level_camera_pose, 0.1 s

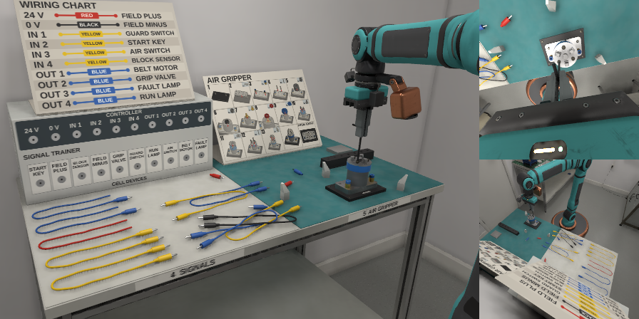R 330 305 1042, 0 100 0, 86 0 51, 4. Base. Camera 485, 1 35 94, 100 -2 0
R583576510500600500586500551004 B500500500

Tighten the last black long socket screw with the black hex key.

R583576510500600500555500584000
